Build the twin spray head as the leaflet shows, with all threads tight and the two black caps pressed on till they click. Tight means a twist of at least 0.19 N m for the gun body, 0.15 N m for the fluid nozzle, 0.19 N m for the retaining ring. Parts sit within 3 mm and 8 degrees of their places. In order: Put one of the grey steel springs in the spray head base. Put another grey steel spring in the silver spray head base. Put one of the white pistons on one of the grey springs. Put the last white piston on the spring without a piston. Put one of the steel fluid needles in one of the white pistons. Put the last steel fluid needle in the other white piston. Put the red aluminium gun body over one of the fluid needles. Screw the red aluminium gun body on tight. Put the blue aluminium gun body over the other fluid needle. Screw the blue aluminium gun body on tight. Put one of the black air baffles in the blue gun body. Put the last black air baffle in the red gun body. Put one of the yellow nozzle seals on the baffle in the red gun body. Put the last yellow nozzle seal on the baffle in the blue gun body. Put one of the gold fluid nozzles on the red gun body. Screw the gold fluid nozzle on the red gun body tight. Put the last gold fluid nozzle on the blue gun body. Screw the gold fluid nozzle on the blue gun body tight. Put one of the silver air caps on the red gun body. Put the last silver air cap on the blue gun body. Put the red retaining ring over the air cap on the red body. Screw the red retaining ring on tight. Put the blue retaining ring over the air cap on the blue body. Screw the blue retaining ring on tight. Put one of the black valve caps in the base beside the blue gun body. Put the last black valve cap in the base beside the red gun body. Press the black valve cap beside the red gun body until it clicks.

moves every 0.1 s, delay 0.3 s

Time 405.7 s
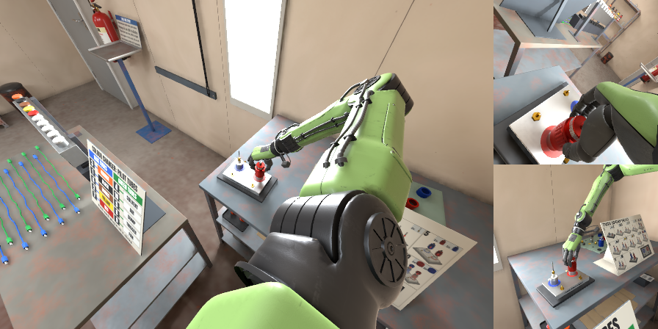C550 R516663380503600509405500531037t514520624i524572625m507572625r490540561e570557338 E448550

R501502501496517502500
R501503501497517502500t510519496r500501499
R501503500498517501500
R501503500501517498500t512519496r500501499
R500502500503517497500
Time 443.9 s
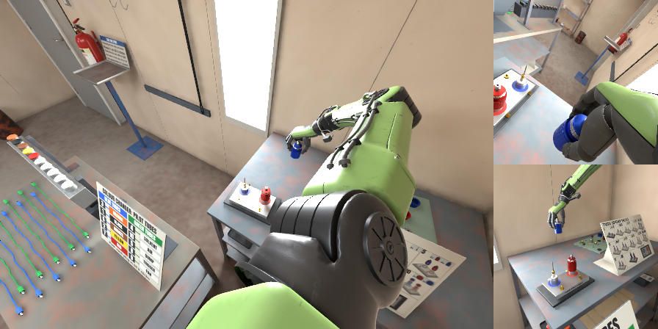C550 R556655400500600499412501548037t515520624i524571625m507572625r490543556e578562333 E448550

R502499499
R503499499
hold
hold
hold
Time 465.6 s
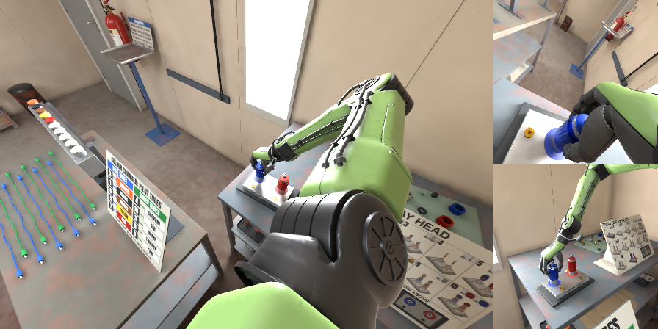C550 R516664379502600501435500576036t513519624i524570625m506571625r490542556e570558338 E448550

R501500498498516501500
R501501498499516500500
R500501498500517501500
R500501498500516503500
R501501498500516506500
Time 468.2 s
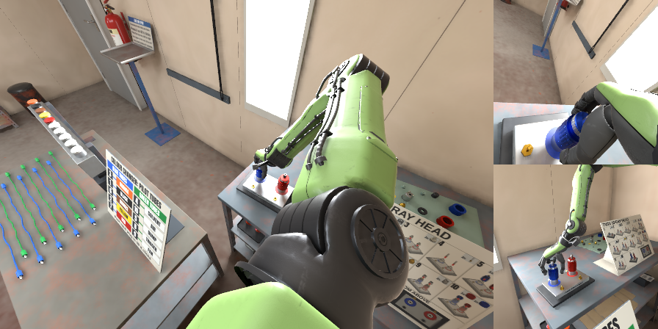C550 R517664379499600499470501595057t515510624i524583626m506583625r490540566e558551345 E448550

R498501499501484499500
R499501499501484499500
R499502500500484499500
R500501500499484501500
R500500501498484502500
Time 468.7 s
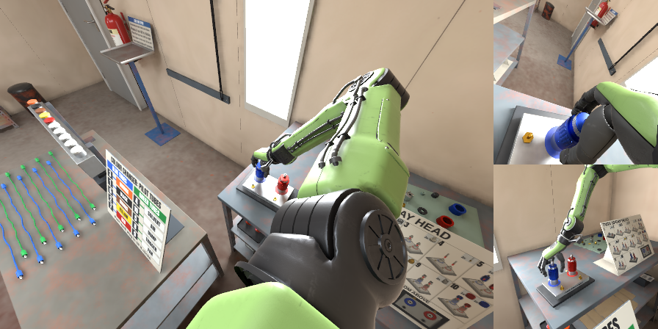C550 R516664379502600500444501583057t515510624i524583626m506583625r490540566e568556340 E448550

R501499501497484503500
R501499500498484502500
R500498499501484500500
R500498499504484499500
R499498499505484498500
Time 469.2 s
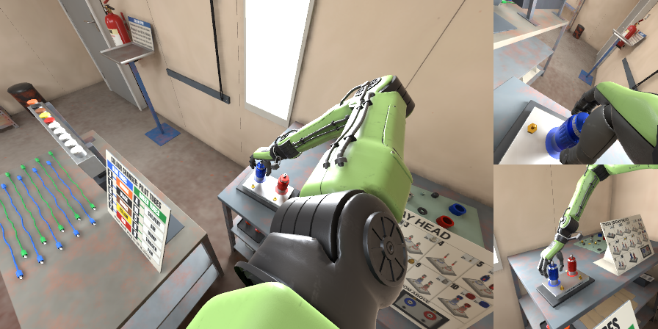C550 R516664379500600497422501563057t515510624i524583626m506583625r490540566e571558337 E448550

R500498499505484498500
R500498499506484497500
R500499499505488498500
R500500499502494499500
R500500499
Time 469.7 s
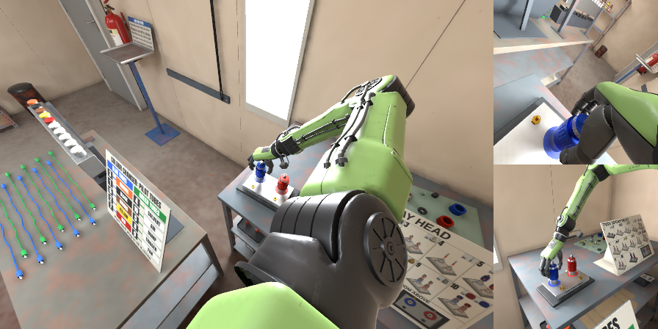C550 R516664379502600505407500538057t515510624i524583626m506583625r490540566e571558337 E448550

hold
R499500500500500500500
hold
hold
R500499500
hold
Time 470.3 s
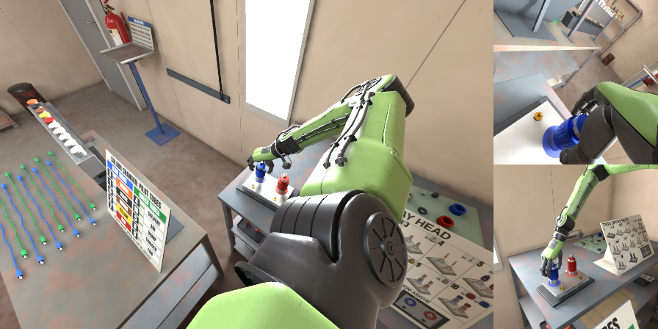C550 R516663378503600508405500530057t515510624i524583626m506583625r490540566e571558338 E448550

hold
Rt500505500i500496500m500495500
hold
Rt500505500i500495500m500495500
Rt500504500i500495500m500495500
Rt500504500i500494500m500495500
Rt500504500i500494500m500495500
Rt500504500i500494500m501495500
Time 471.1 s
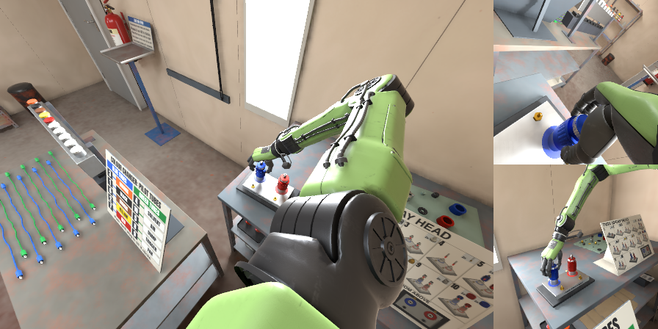C550 R516663378503600508405500530048t515515624i524578626m506578625r490540566e571558338 E448550

Rt500499500m501500500
R500499500t500505499i500496499m500498499
Rt500512498i499494498m500495498r500500497
R500500500499503500500t501517497i499492498m499493498
R500500500497510501500r500500497
R500500501495515502500t501516497i499491498m500492498r500500497
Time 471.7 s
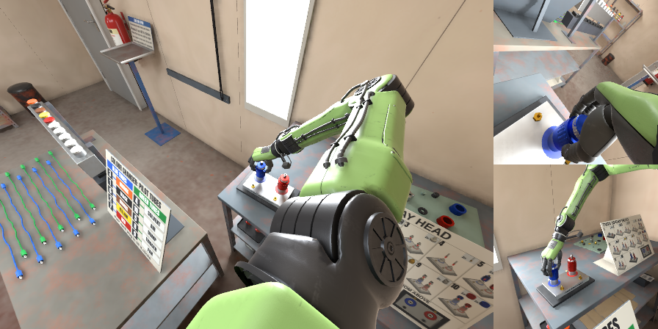C550 R516663378503600508405500530039t515518625i524571626m506573625r490540566e571558338 E448550

R500501501494516503500
R500501501495516502500t502516497r500500497
R500502501496516502500
R500502501497516501500t503516497r500501497
R500503500499517499500
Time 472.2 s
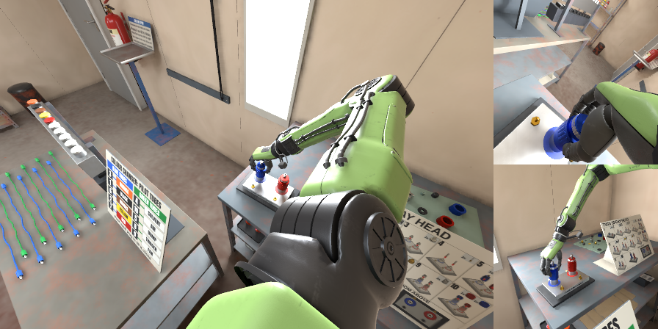C550 R516664379501600501411501546037t514520624i524571625m506572625r490540561e571558338 E448550

R500503499502517498500
R500502499503516497500t503517497r500501499
R500501499502516498500
R500501499501516500500
R501500499499516502500t504517497r500501499
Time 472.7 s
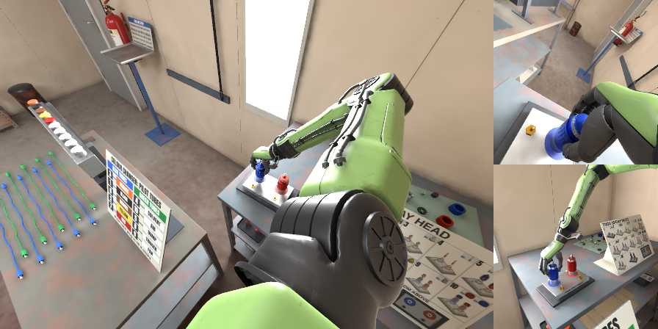C550 R516664379501600499429502570036t514519624i524570625m506571624r490541557e570558338 E448550

R501499499498516502500
R500500499499516501500
R499500499500516500500
R500500499500516501500
R500501499500517503500
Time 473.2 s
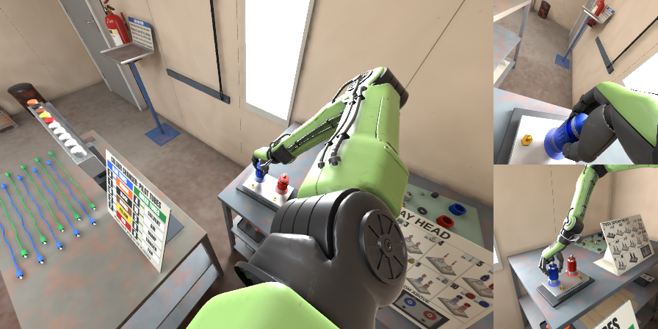C550 R516664379500600499452501587036t515520624i524571625m506572625r490543556e566555340 E448550

R500501499500517505500
R500500499500516508500
R500500499499512508500
R500500499499506504500t505517497
R499500499t502508499i499496499m500496499
